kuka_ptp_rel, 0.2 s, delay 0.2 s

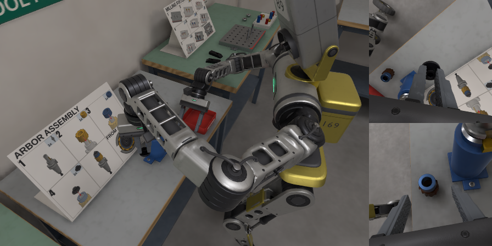R joints 47 35 -59 117 -112 66 -13, 392 4 909, 13 65 -75, 98 -18 1, 66. L joints 114 54 -98 92 -76 100 152, 460 290 1079, 0 0 -100, 92 39 0, 15. Torso joints 404. Base. Camera 241 727 1642, 16 -70 -70, -97 -23 1

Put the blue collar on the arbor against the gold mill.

R: PTP_REL {A1 -0.22, A2 0.15, A3 0.00, A4 0.02, A5 0.11, A6 -0.34, A7 -0.22}
L: GRIP(0.2)
